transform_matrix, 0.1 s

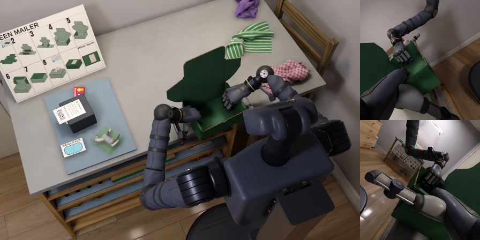R 470 -94 811, -1 34 -94, -12 93 34, 11, tips 123 7 25, 20 37 110, 7 28 99, -7 30 101, -27 41 96. L 440 79 820, 1 -11 -99, -13 99 -11, 75, tips 65 29 104, 21 -61 125, 3 -60 127, -14 -60 124, -29 -58 108. Base. Camera -342 435 2307, 48 -18 -86, -35 -94 0
right matrix: -0.993 -0.118 -0.006 0.470 -0.113 0.933 0.341 -0.094 -0.035 0.340 -0.940 0.811; gripper: 0.011; thumb: 0.123 0.007 0.025; index: 0.020 0.037 0.110; middle: 0.007 0.028 0.099; ring: -0.007 0.030 0.101; little: -0.027 0.041 0.096
left matrix: -0.991 -0.133 0.007 0.440 -0.133 0.985 -0.108 0.079 0.007 -0.108 -0.994 0.820; gripper: 0.075; thumb: 0.065 0.029 0.104; index: 0.021 -0.061 0.125; middle: 0.003 -0.060 0.127; ring: -0.014 -0.060 0.124; little: -0.029 -0.058 0.108
base: 0.000 0.000 0.000

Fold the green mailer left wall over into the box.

right matrix: -0.994 -0.103 -0.046 0.466 -0.113 0.928 0.355 -0.093 0.006 0.358 -0.934 0.795; gripper: 0.010; middle: 0.007 0.028 0.098; ring: -0.006 0.030 0.100; little: -0.023 0.039 0.096
left matrix: -0.989 -0.150 0.012 0.442 -0.150 0.978 -0.145 0.079 0.010 -0.145 -0.989 0.821; gripper: 0.072; thumb: 0.075 0.028 0.099; index: 0.021 -0.061 0.126; ring: -0.014 -0.061 0.123; little: -0.027 -0.049 0.105
base: 0.000 0.000 -0.001
